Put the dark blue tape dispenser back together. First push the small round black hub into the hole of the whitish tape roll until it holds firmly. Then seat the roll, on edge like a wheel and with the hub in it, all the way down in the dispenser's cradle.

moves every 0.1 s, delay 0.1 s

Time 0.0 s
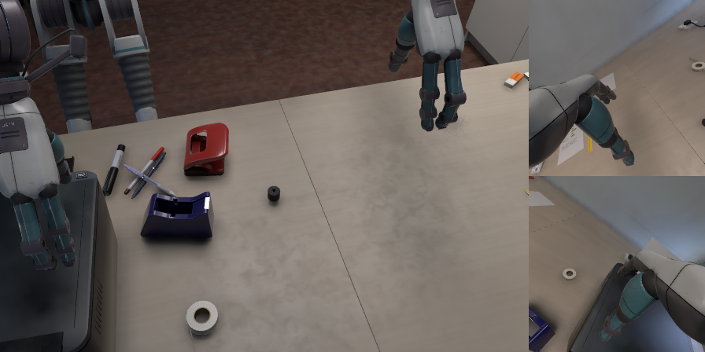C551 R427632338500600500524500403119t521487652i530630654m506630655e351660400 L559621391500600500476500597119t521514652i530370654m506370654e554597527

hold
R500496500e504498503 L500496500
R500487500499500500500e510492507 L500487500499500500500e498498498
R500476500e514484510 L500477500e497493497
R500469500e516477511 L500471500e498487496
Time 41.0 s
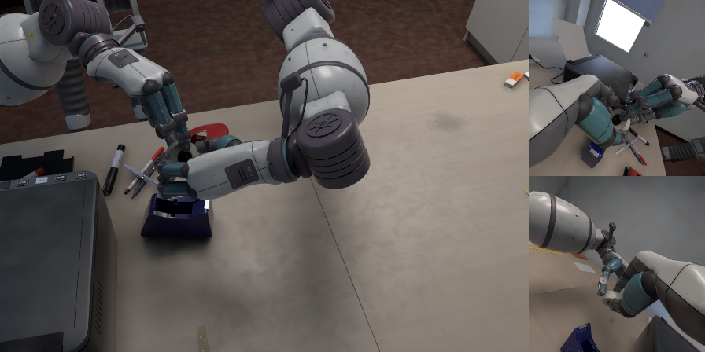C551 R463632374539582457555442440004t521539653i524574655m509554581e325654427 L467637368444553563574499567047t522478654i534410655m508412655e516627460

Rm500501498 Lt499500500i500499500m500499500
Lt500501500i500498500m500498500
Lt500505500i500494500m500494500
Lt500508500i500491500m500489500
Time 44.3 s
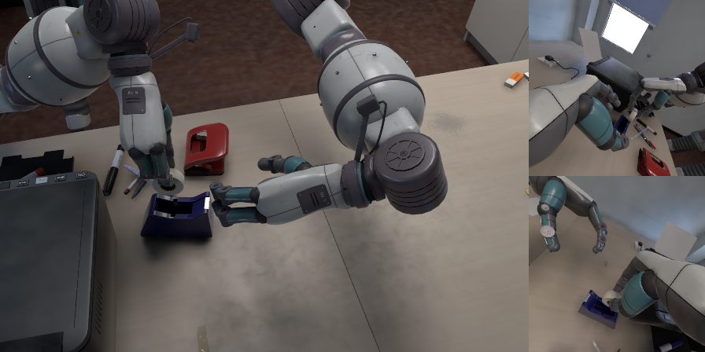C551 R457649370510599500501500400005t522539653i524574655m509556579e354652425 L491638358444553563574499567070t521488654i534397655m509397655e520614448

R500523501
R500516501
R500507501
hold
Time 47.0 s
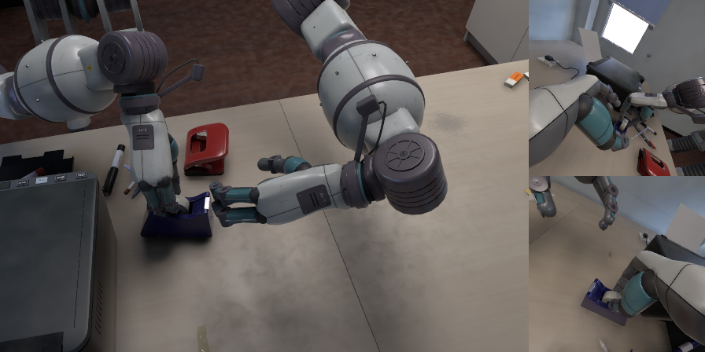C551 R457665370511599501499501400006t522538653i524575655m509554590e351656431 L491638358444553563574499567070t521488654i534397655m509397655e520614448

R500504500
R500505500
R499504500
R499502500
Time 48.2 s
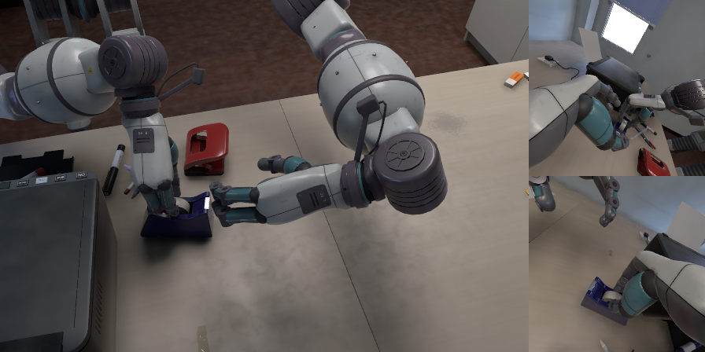C551 R457667370511599501499501400008t521537653i524576656m509554590e350656431 L491638358444553563574499567070t521488654i534397655m509397655e520614448

Rt500495500i499505500
Rt500492500i499509499m500500502
Rt500490500i499511499
Rt500491500i499510500m500500502
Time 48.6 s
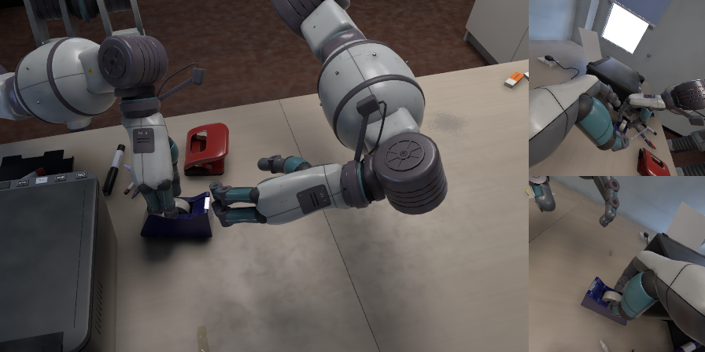C551 R457667370511599501499501400020t522529654i523584655m509554591e350656431 L491638358444553563574499567070t521488654i534397655m509397655e520614448

Rt500495500i499507500
Ri499503500m500500501
Rt500501500
Rt500501500
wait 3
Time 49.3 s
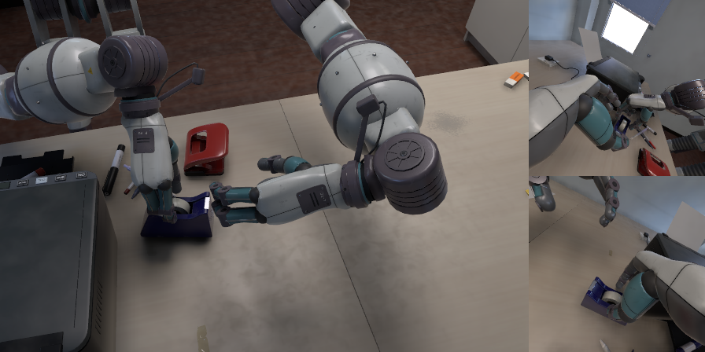C551 R457667370511599501499501400027t522525653i522591655m509554593e350656431 L491638358444553563574499567070t521488654i534397655m509397655e520614448

hold
R500496500
R500488500e503497493
R500477500e506495490
R499467500e509493488
R496459502e510492488
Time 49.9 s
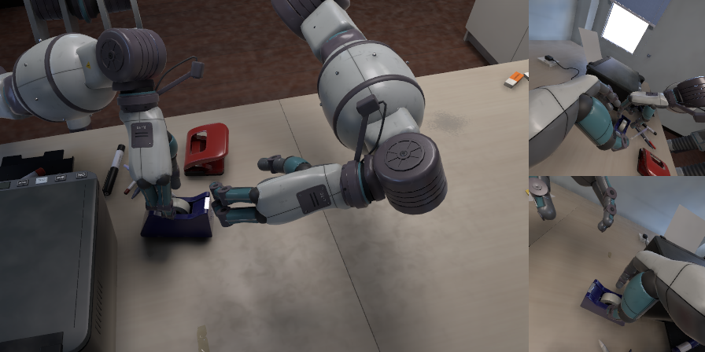C551 R457662370511599501499501400027t522525653i522591655m509554593e351655429 L491638358444553563574499567070t521488654i534397655m509397655e520615448

R491455506e509492488
R484455512e505494489
R477458517e500496492
R475463520e510506515
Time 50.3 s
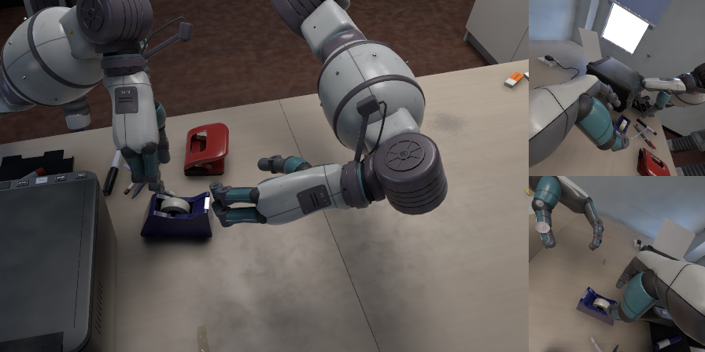C551 R453645372511599501499501400027t522525653i522591655m509554593e354653425 L491638358444553563574499567070t521488654i534397655m509397655e520614448

R476468520e534518554
R480477519e546520571 L500500500
R485485516e539512558
R490491509e523504533
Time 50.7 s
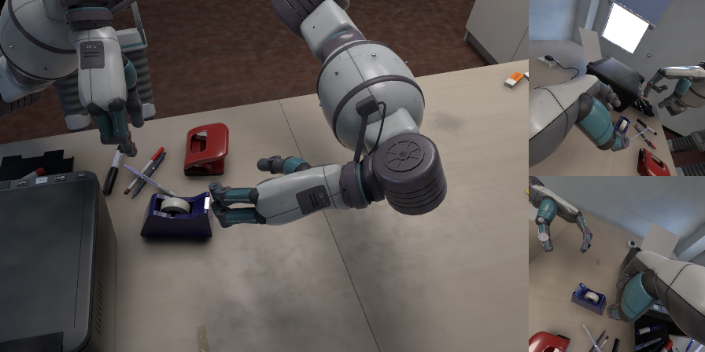C551 R443631381512599501500501400027t522525653i522591655m509554593e367659446 L491638358444553563574500567070t521488654i534397655m509397655e520614448

Re511501514
hold
R500501500
hold
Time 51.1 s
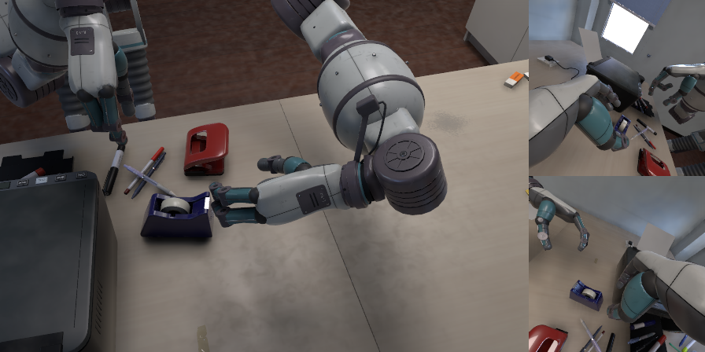C551 R441630382511599501499501400027t522525653i522591655m509554593e369659450 L491638358444553563574499567070t521488654i534397655m509397655e520614448

hold
hold
hold
hold
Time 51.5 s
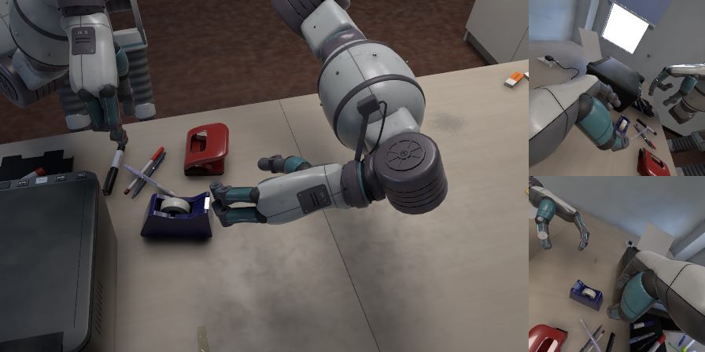C551 R441629382511599501499501400027t522525653i522591655m509554593e369659449 L491638358444553563574499567070t521488654i534397655m509397655e520614448

hold
hold
hold
hold
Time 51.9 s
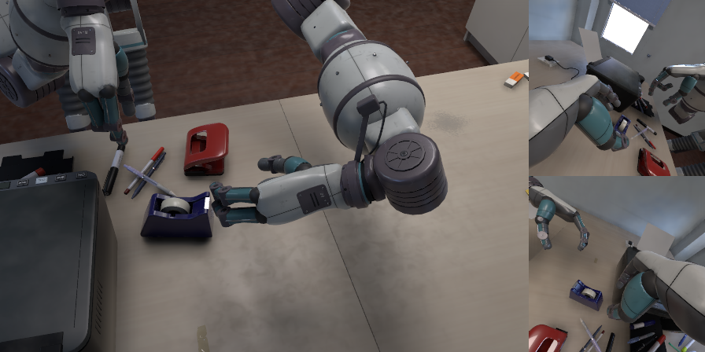C551 R441630382511599501499501400027t522525653i522591655m509554593e369659449 L491638358444553563574499567070t521488654i534397655m509397655e520614448

hold
hold
hold
hold
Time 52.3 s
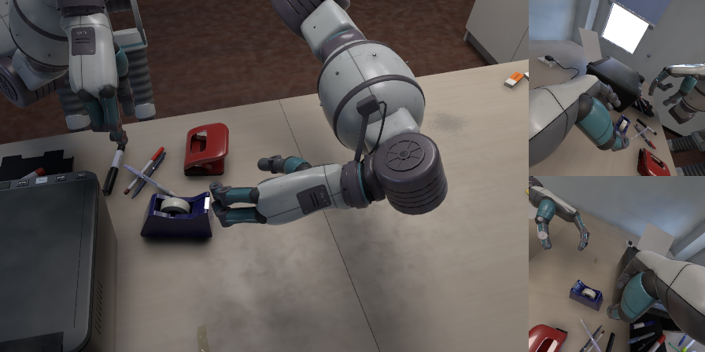C551 R441630382511599501499501400027t522525653i522591655m509554593e369659449 L491638358444553563574499567070t521488654i534397655m509397655e520614448

done
